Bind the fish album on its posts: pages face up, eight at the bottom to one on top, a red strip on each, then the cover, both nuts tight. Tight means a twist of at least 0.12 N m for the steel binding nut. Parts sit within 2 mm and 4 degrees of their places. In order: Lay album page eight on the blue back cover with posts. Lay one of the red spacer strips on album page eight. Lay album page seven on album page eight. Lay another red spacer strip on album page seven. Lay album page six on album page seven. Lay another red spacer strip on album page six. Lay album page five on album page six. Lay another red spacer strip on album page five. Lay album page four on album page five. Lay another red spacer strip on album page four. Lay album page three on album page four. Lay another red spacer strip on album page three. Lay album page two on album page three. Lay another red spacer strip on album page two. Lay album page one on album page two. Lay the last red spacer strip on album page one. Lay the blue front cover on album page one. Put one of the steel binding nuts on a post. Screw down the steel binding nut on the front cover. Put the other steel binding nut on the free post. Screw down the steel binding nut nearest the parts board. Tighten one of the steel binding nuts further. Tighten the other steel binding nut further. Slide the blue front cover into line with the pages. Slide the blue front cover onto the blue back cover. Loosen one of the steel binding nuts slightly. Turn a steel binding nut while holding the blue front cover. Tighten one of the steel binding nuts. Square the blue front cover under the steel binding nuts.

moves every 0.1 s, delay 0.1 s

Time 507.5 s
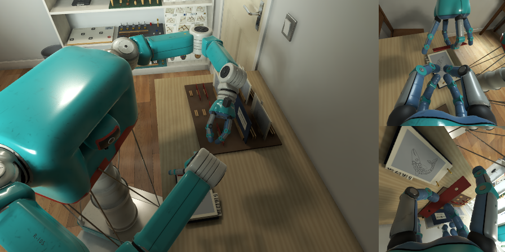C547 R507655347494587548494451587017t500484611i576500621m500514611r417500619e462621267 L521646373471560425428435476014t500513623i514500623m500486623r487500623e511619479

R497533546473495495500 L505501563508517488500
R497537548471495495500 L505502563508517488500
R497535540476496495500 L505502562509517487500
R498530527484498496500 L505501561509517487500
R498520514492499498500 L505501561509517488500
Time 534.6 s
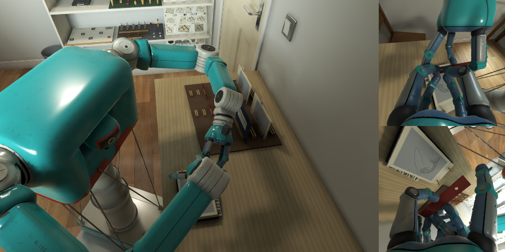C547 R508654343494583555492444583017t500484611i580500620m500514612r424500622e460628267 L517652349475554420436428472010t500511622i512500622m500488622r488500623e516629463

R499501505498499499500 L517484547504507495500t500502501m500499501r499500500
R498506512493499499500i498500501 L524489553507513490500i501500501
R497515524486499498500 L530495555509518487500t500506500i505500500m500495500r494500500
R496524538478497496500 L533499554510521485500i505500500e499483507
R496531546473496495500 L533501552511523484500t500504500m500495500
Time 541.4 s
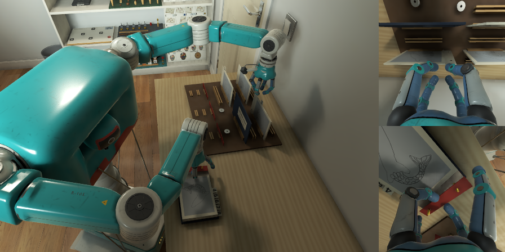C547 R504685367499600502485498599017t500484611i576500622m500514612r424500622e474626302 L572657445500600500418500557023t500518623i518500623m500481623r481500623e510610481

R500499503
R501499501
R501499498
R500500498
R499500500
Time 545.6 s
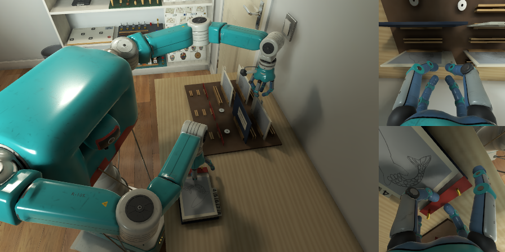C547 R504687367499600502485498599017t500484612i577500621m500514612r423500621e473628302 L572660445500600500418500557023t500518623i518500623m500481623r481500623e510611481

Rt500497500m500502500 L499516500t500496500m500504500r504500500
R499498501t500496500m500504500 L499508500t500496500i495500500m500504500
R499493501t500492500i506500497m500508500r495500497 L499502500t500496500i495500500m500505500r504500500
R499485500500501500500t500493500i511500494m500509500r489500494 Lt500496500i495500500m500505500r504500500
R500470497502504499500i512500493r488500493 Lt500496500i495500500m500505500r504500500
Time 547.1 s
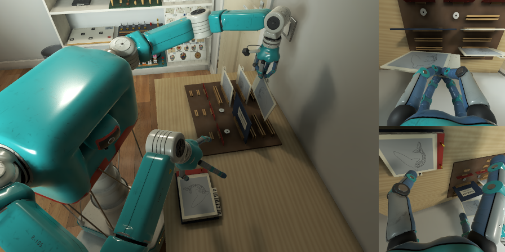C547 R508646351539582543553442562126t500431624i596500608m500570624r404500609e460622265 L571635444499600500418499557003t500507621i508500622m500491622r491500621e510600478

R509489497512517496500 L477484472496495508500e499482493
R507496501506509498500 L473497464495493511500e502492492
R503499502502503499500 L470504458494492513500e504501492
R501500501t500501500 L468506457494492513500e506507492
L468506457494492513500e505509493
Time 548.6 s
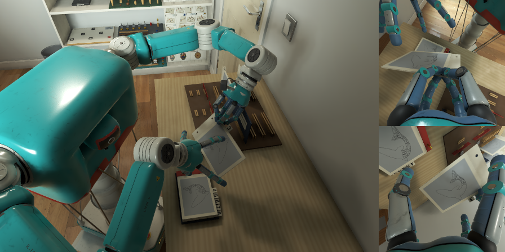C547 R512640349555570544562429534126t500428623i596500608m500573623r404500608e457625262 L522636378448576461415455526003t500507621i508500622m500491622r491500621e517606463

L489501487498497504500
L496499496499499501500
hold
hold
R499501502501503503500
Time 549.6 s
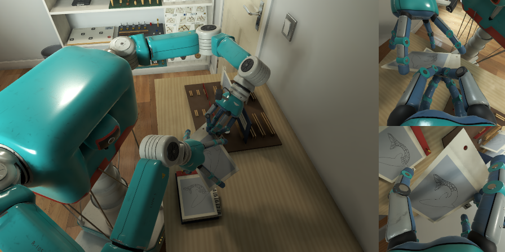C547 R514644352553573543570434527126t500429623i596500608m500572624r404500608e459627266 L517637371445571456417450524003t500507621i508500622m500491622r491500621e518609461

R502503502t500504500m500497499 Lt500481486i468499471m501532473r529499477
R500500501t500504500m500496499
Rm500496500
Rt500503500m500495500
Rm500495500
Rt500503500m500499500
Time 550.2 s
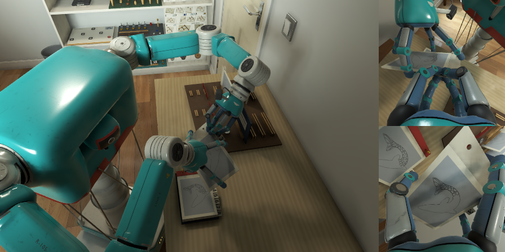C547 R515647353552574543571435527113t500437623i596500608m500564623r404500608e460628267 L517637371445571456417450524003t500507621i508500622m500491622r491500621e518609461

Rt500501501i499500501m500496501
Rt500503501i497500503m500492502r503500503
Rt500502501i496500504r504500504
Rt500504500i495500504m500492501r505500504
Ri495500504r505500504
hold
Rt500504501i496500503r504500503 Lt500485491i474499480m501526481r523499484
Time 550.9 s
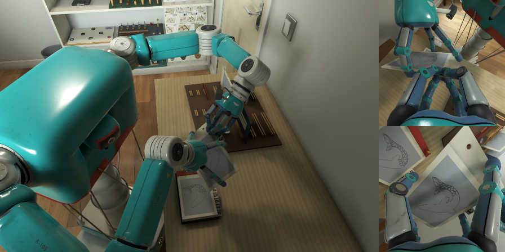C547 R515647353552574543571435527112t500438623i591500613m500562623r409500613e460628267 L517637371445571456417450524003t500507621i508500622m500491622r491500621e518609461

Lt500495497i490500494m500510494r508500495
Lt500501500i501500500m500499500r499500500
Lt500502500i502500500m500498500r498500500
Lt500503500i503500500m500497500r497500500
Lt500504500i504500500m500496500r496500500
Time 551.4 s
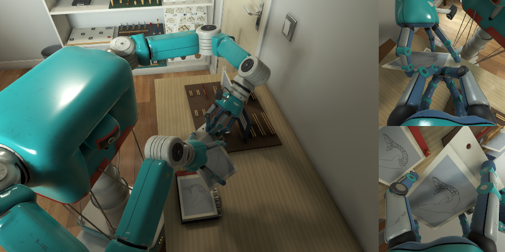C547 R515647353552574543571435527112t500437623i587500616m500562623r413500616e460628267 L517637371445571456417450524008t500510622i510500623m500489623r489500622e518609461

Lt500508501i509500500m500492500r492500501
Lt500509501i509500500m500492500r492500501
Lt500505501i506500500m500495500r496500501
hold
L500498501
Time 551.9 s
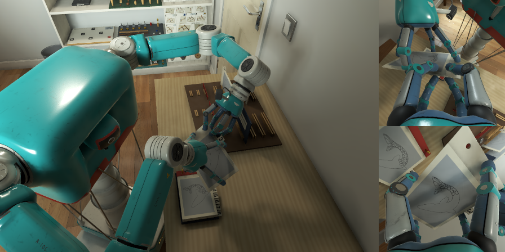C547 R515647353552574543571435527112t500437623i587500616m500562623r413500616e460628267 L517637371445571456417450524025t500519623i519500623m500481623r481500623e518609461

L503494504
L508488508
L515482515502502498500
R499499500500501500500 L521481522505505495500
R497503497498502503500 L519493525511511490500
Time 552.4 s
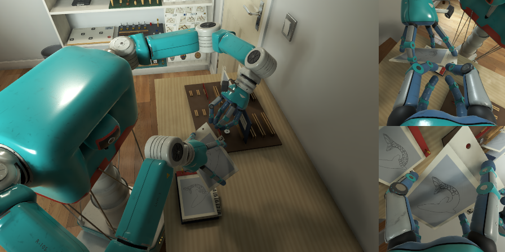C547 R515647353552574543571435527112t500437623i587500616m500562623r413500616e460628267 L523632376445573459416451525025t500519623i519500623m500481623r482500623e517607461

R493509494495503508500 L514509525516515486500t500498500i498500500m500502500r502500500
R488518488491506515500 L508522522518517483500t500495498i494500497m500506497r507500497
R483527483487509521500 L504529520519518482500t500499500i498500500m500502500r501500500e501491489
R481531480485510524500 L503532520519518482500t500495498i493500497m500507497r507500497
R481533479485511524500 L503535521519518482500t500501501i501500502m500499502r498500501
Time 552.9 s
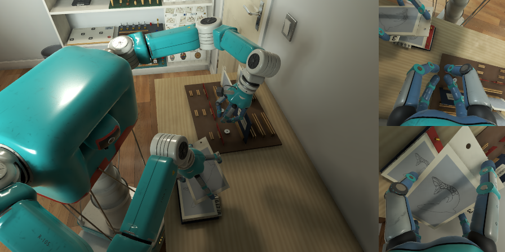C547 R509657346534591525588460526112t500437623i587500616m500562623r413500616e462626269 L529642390463593499414466538018t500516622i516500622m500484622r485500622e518600456

R482535481486510523500 L504544523518517483500t500497499i496500499m500504499r505500498
R485535483487509521500 L505553525517515485500t500503501i503500502m500497502r496500502
R489529489491506514500 L505555523512510490500t500502501
R493521494495503508500 L505551519506506494500e501519504
R497511498 L503537514
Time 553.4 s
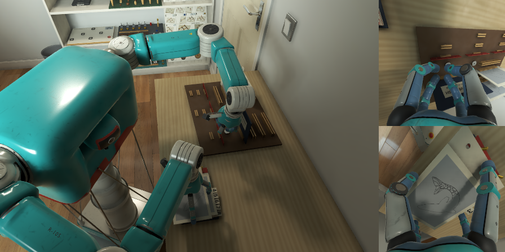C547 R501676337501600501599498516112t500437623i587500616m500562623r413500616e464629274 L533669403492594533418475552019t500516623i516500623m500484623r484500623e519606455

L502521508
L501509504500500500500
hold
hold
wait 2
R501499503
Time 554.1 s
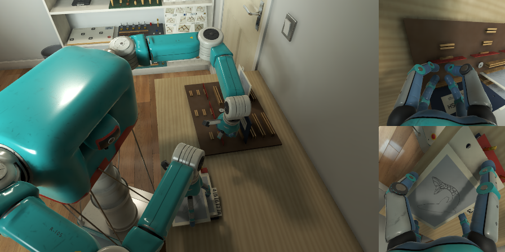C547 R500678336500600500599500515112t500437623i587500616m500562623r413500616e464630275 L534678406493594534419475553020t500517623i516500623m500483623r483500623e519611457

R504500506499500500500
R508501512
R510502517
R510502517500500499500
R509501514 L499499500
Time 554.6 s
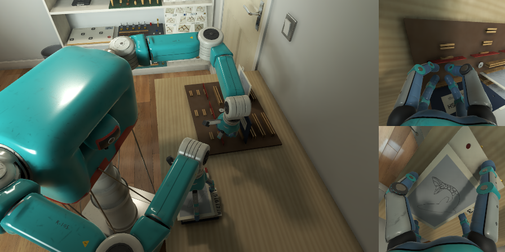C547 R504679342500600499599500515112t500437623i587500616m500562623r413500616e467631280 L534678406493594533419475553020t500517623i516500623m500483623r483500623e519611457

R505500508499500499500
R502500504
R500500500
R499500498
R498500501
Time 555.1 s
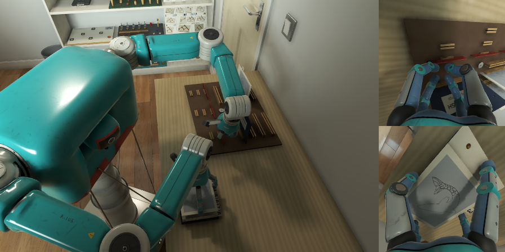C547 R507680345501600498599500515112t500437623i587500616m500562623r413500616e469631285 L534678406493594533419475553020t500517623i516500623m500483623r483500623e519611457

R499499503
R500499501
R500499498
R499499500
R499499503
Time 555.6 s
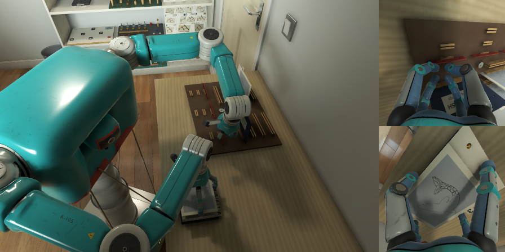C547 R507681345501600498599500515112t500437623i587500616m500562623r413500616e469631285 L534678406493594533419475553020t500517623i516500623m500483623r483500623e519611457

R500499501
R500499498
R499500498
R498501501
hold
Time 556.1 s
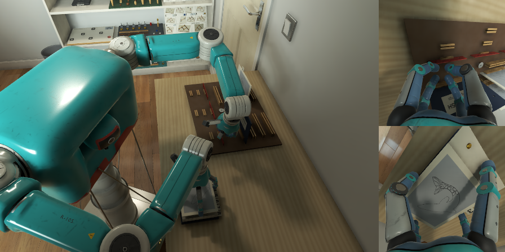C547 R507681345501600498599499515112t500437623i587500616m500562623r413500616e469631285 L534678406493594533419475553020t500517623i516500623m500483623r483500623e519611457

hold
hold
R499501500
R500503500
R500502499
R500501499
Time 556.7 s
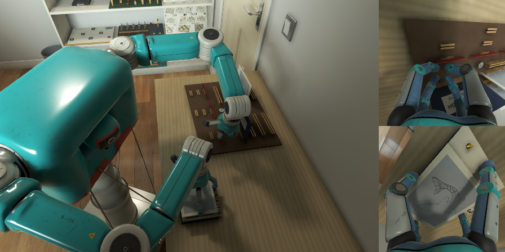C547 R507683345501600498599500515112t500437623i587500616m500562623r413500616e469632285 L534678406493594533419475553020t500517623i516500623m500483623r483500623e519611457

R499500501
R499500503
R499500501
R499499498
R498499499
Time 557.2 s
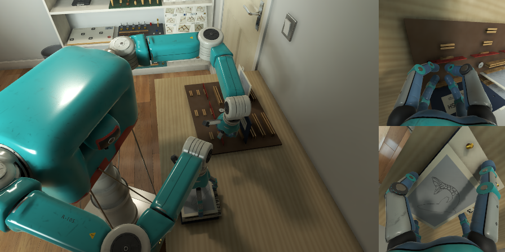C547 R507684345501600498599500515112t500437623i587500616m500562623r413500616e469632286 L534678406493594533419475553020t500517623i516500623m500483623r483500623e519611457

R498499502
R498499501
R499498498
R499499499
R500500501
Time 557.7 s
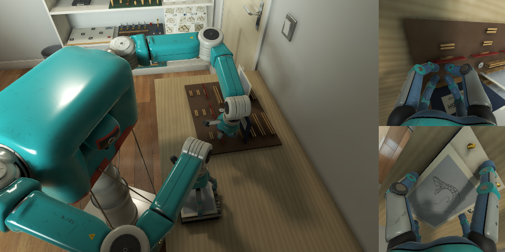C547 R507684345501600498599499515112t500437623i587500616m500562623r413500616e468633285 L534678406493594533419475553020t500517623i516500623m500483623r483500623e519611457

hold
hold
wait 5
R499499501t500511501m500482502 L499506500
R499501500t500512501m500481502 L499513499500500499500
Rt500504501m500494501 L500519498
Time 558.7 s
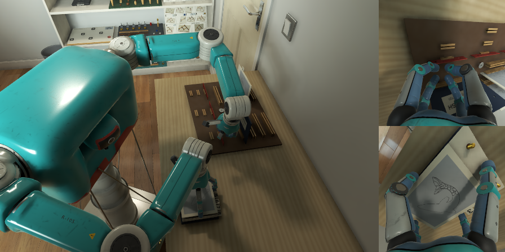C547 R507684345501600498599499515111t500437623i587500616m500562623r413500616e468633285 L534679406493594533419475553020t500517623i516500623m500483623r483500623e519612457

R499500500t500499500m500502500 L500522499t500496500i496500500m500504500r504500500
Rt500497500m500503500 L499518500t500495500i495500500m500505500r505500500
R499498501t500496500m500504500 L499510500t500495500i495500500m500505500r505500500
R499492500t500495500m500504500 L499503500t500495500i495500500m500505500r505500500
R500485500501498500500t500493500i504500497m500508500r496500497 Lt500495500i495500500m500505500r505500500
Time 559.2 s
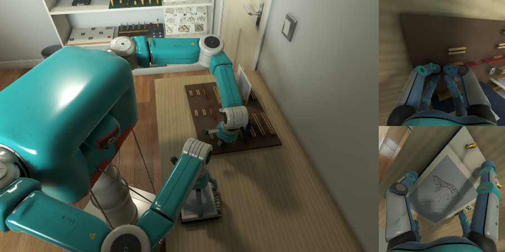C547 R507685345501600498599500515117t500435623i587500616m500565623r413500616e468633285 L534689405494594534419476553012t500512623i512500623m500487623r487500623e519617455

R500474498503492498500i506500495r494500495 Lt500495500i495500500m500505500r506500500
R499465496505486496500t500502500i509500493m500495500r491500493 L499497500i494500500m500506500r506500500
R500464493509477494500t500514500m500487500 L499491500t500495497i492500496m500508496r508500496
R500468492512469492500t500512500e489489472 L499483500t500486490i479500485m500521485r521500485
R500471490512466491500t500510499i501500499m500489499r499500499 L498472497t500478483i469500473m500531473r531500473
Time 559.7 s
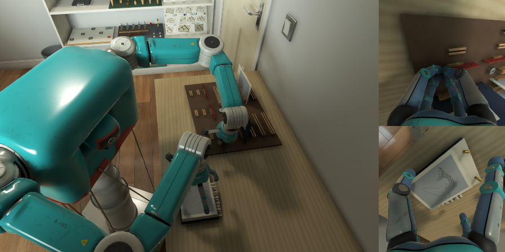C547 R507671344506600508593492536117t500434624i595500609m500564624r405500609e467627279 L534688405494594533419476553004t500508624i509500625m500491625r491500625e519617455

R500470490513465491500t500506499m500489500 L496462493t500477482i468500471m500532471r532500471
R500470491513465491500t500505500m500488500 L494452484497496502500m500531472
R501471491513465491500t500505500m500487499e493500489 L491445476494490504500t500479484r531500473e500475491
R501471491513465491500t500506500m500488496e491502488 L489449469490484508500
R501473492513465491500t500508500m500488492 L488460464487479510500
